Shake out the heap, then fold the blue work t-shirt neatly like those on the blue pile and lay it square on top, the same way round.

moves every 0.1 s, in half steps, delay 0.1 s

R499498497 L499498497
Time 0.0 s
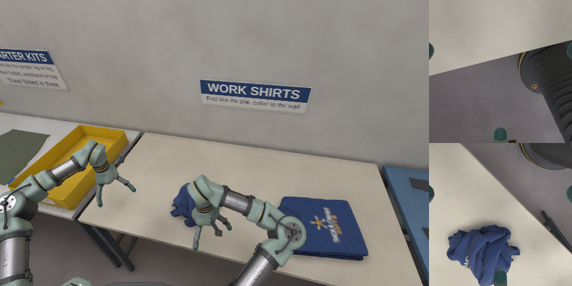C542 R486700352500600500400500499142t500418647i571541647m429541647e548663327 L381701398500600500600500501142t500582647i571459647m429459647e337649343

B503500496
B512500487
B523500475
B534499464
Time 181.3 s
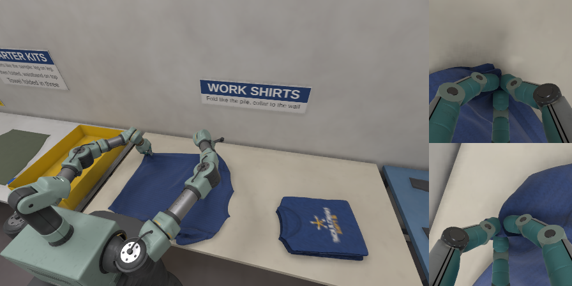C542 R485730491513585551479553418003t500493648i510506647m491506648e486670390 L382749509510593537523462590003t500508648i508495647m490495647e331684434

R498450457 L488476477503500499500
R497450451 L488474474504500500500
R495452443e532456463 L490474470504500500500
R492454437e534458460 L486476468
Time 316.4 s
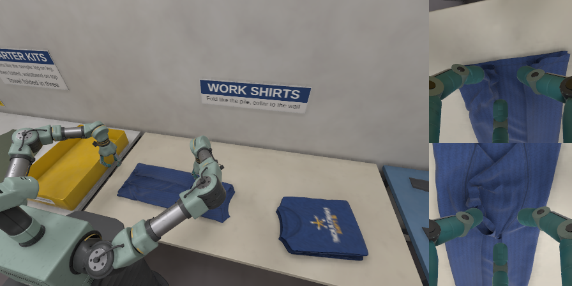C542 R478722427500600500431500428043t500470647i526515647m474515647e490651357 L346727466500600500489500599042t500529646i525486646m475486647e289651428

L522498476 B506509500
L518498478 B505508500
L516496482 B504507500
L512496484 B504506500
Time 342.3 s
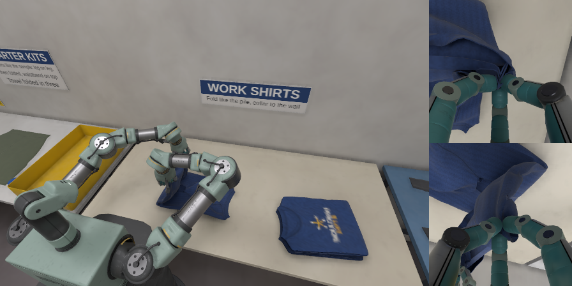C542 R437710418494594533403486522003t500493648i509506648m490504647e504644371 L449710465506593537471466590003t500509646i509493645m493495648e381648413

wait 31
L495496497
R496496500 B500499500
R494496499 L492496498 B500498500
R491496499 L491498499 B500497500
R491498499 L488498500 B500497500
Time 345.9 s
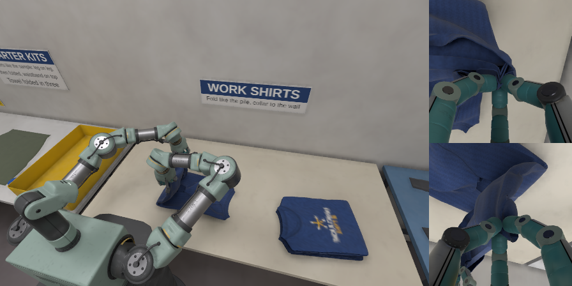C542 R437710418494594533403486522003t500493648i509506648m490504647e504644371 L449710465506593537471466590003t500509646i509493645m493495648e381648413

R487498502 L486498501 B500496500
R485498502 L483496501 B500495500
R480496502 L481496500 B500493500
R480496502 L481496500 B500492500
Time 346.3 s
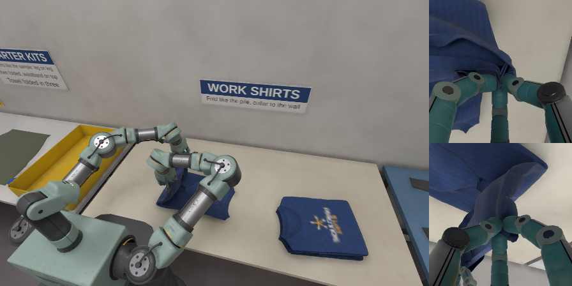C542 R437710418494594533403486522003t500493648i509506648m490504647e504644372 L449710465506593537471466590003t500509646i509493645m493495648e381648414

R480498502 L478498501 B500492500
R477498503 L476498502 B500491500
R472498504 L472498504 B500490500
R469496505 L469496505 B500490500
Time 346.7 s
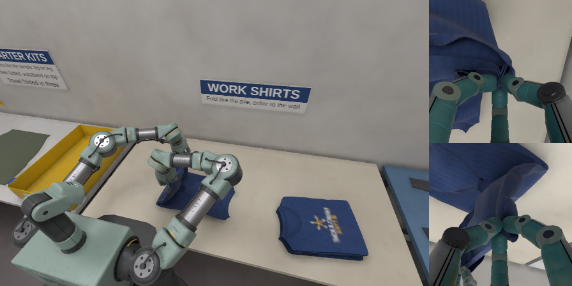C542 R437710418494594533403486522003t500493648i509506648m490504647e505644373 L449710465506593537471466590003t500509646i509493645m493495648e381647414

R469498505 L469496505 B500489500
R466498505 L466496505 B500488500
R466498505 L465498504 B500487500
R466496505 L465498504 B501487500
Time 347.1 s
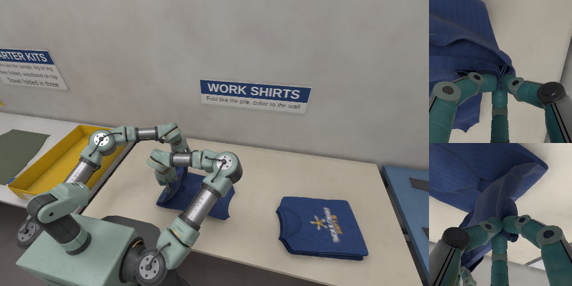C542 R437710418494594533403486522003t500493648i509506648m490504647e506644375 L449710465506593537471466590003t500509646i509493645m493495648e381645414

R464496506 L462498505 B501486500
R461498507 L460496508 B500485500
R458498507 L460498508 B500485500
R459498506 L459496506 B500484500
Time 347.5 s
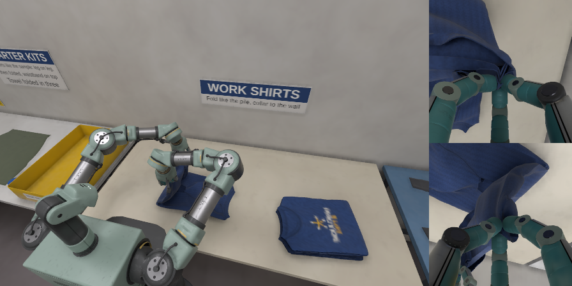C542 R438710418494594533403486522003t500493648i509506648m490504647e507643377 L449710465506593537471466590003t500509646i509493645m493495648e381644415

R456496506 L456496506 B500484500
R455498508 L455498508 B500483500
R455498508 L454496507 B500483500
R454498510e459496522 L453498509 B500483500
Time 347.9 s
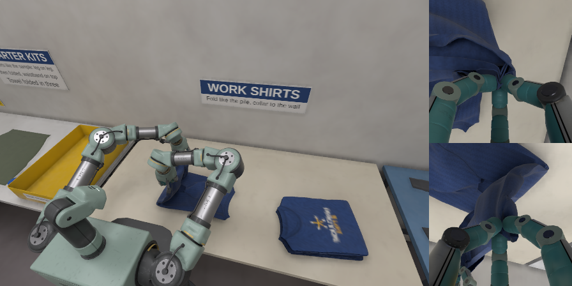C542 R438710418494594533403486522003t500493648i509506648m490504647e508643379 L449710465506593537471466590003t500509646i509493645m493495648e382643415

R454498510 L453498509 B500482500
R453496509 L453496509 B501482500
R451496508 L453496509 B500482500
R453498509 L453496509 B500482500
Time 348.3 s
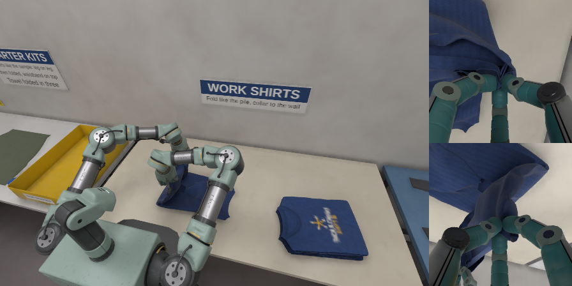C542 R438710418494594533403486522003t500493648i509506648m490504647e508642381 L449710465506593537471466590003t500509646i509493645m493495648e382642415

R451498508 L451498508 B500481500
R451496508 L451496508 B501481500
R453496509 L453498509 B500481500
R452498511 L452498511 B500481500
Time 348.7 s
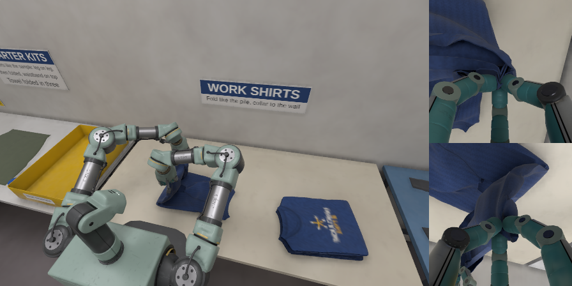C542 R438710418494594533403486522003t500493648i509506648m490504647e508642382 L449710465506593537471466590003t500509646i509493645m493495648e383641414

R451498508 L451498508 B500482500
R451498508 L451496508 B500482500
R453498509 L451496508 B500482500
R453498509 L453498509 B500481500
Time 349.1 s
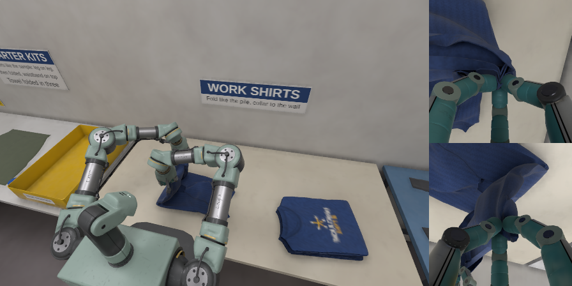C542 R437710418494594533403486522003t500493648i509506648m490504647e508642383 L449710465506593537471466590003t500509646i509493645m493495648e383641412

R455498508 L455496508 B501482500
R455498508 L455498508 B500482500
R457498509 L455496508 B500483500
R456496506 L455498508 B500483500
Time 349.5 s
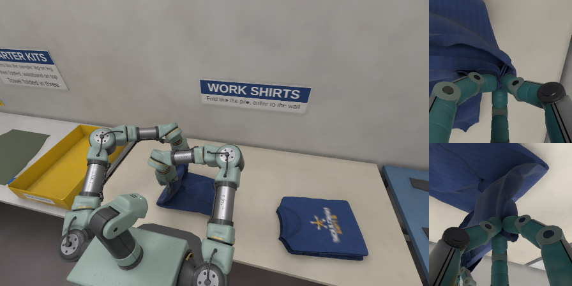C542 R438710418494594533403486522003t500493648i509506648m490504647e508643383 L449710465506593537471466590003t500509646i509493645m493495648e384641411

R457496505 L457496505 B501484500
R458496507 L461498507 B500484500
R461498507 L461498507 B500485500
R463498508 L463496508 B500485500
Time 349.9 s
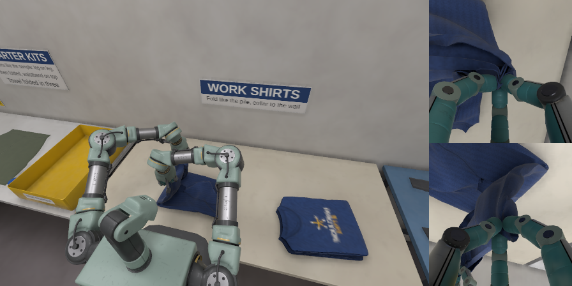C542 R437710418494594533403486522003t500493648i509506648m490504647e508643383 L449710465506593537471466590003t500509646i509493645m493495648e385641409

R465496504 L464496506 B500486500
R466498505 L466496505 B500486500
R469496505 L467496504 B500487500
R469498505 L469496505 B500488500
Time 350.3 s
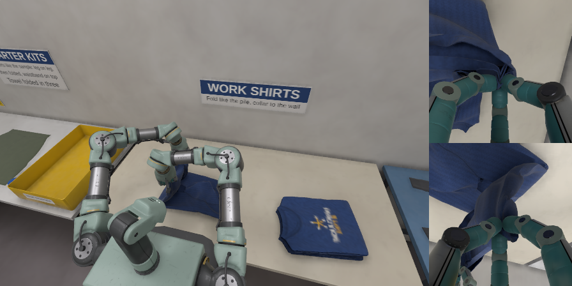C542 R437710418494594533403486522003t500493648i509506648m490504647e508644382 L449710465506593537471466590003t500509646i509493645m493495648e386642407

R471498506 L472498504 B500489500
R472498504 L472498504 B501489500
R475496503 L475498503 B501490500
R477496503 L477496503 B500491500
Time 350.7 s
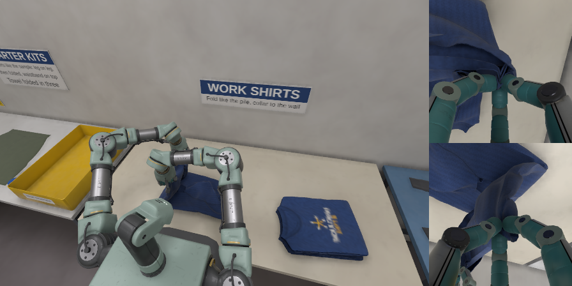C542 R437710418494594533403486522003t500493648i509506648m490504647e508645382 L449710465506593537471466590003t500509646i509493645m493495648e387642405

R480496502 L480496502 B500492500
R481496500 L478496501 B500492500
R483496501 L483496501 B500493500
R487498502 L487498502 B500494500
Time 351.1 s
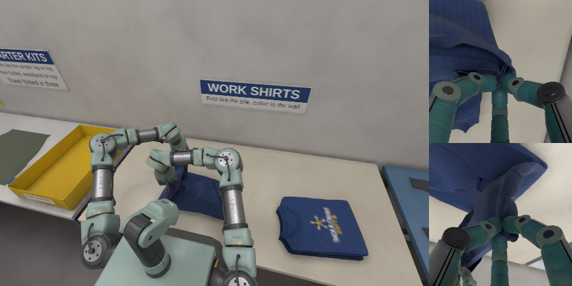C542 R437710418494594533403486522003t500493648i509506648m490504647e508645381 L448710465506593537471466590003t500509646i509493645m493495648e387642404

R488498500 L490498501 B500495500
R491498499 L491498499 B500496500
R494498499 L491498499
R495498497 B500498500
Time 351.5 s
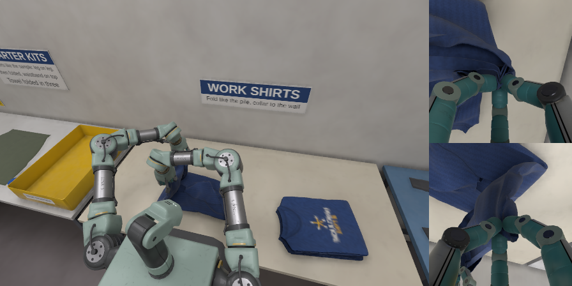C542 R437710418494594533403486522003t500493648i509506648m490504647e508645380 L448710465506593537471466590003t500509646i509493645m493495648e388642403

R497498498 L497496498
hold
hold
R501496498
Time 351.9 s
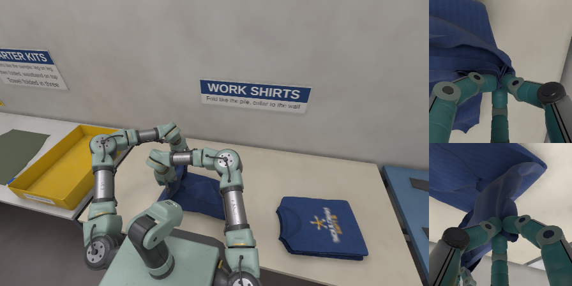C542 R436710418494594534403486522003t500493648i509506648m490504647e507646380 L448710465506593537471466590003t500509646i509493645m493495648e388643403

hold
hold
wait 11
R522504490500496504500 L522502490501500505500
R545510483499490509500 L544508482504498509500
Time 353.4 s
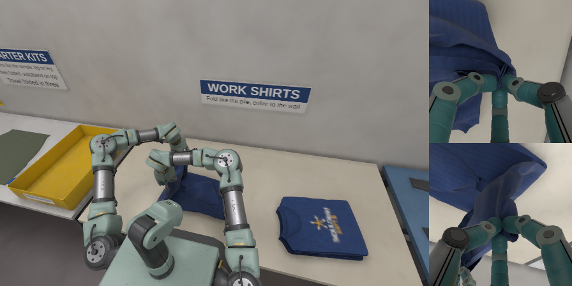C542 R436710418494594534403486522003t500493648i509506648m490505647e507645380 L448710465506593537471466590003t500508646i509493645m492495648e388642403

R564516475500486512500 L564516475505498515500
R572518473501484514500 L572520473506496518500
R570522472501484514500 L570522472506496518500
R568526473501486514500 L565524474506496518500
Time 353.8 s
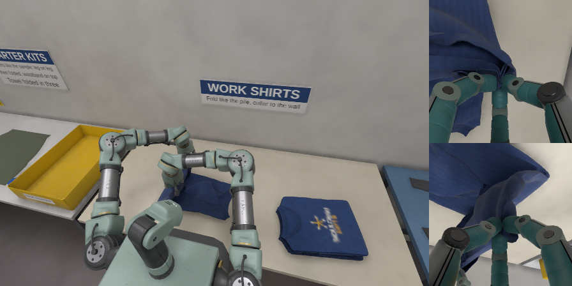C542 R445712416486593533403480515003t500493648i509506648m490505647e519648381 L457713462499592539473462589003t500508646i509493645m492495648e396641404

R562530474501488514500 L562528474504498516500
R559534475502492513500 L561532476502498515500
R559538475500494512500 L561538476502498513500
R559542475500494512500e589564488 L558542477502498513500
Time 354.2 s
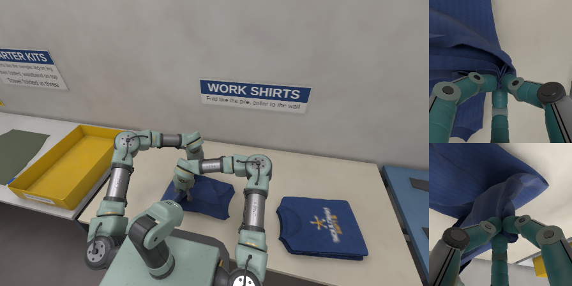C542 R454717412477592532404473509003t500493648i509506648m490505647e534654381 L466717459491591541475458587003t500508646i509493645m492495648e410642405

R559546475499494513500e588580485 L558544477503498514500
R558546477501494514500e589594481 L557546479502496515500
R557546479502496513500e584598476 L558546477502496515500
R557546479502496513500e581590470 L558546477501496514500
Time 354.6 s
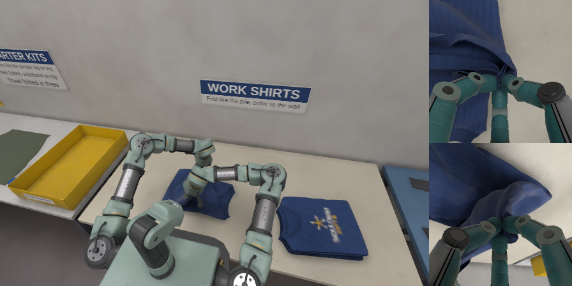C542 R463724409470590532406466506003t500493648i509506648m490505647e548664379 L475725456483590541477456587003t500508646i509493645m493495648e422645406

R557544479502496513500t500521488e577572465 L558544477502498513500
R557544479502496513500 L557542479503498511500
R557544479500498512500 L557542479503498511500
R557544479500498512500 L555542479501498510500
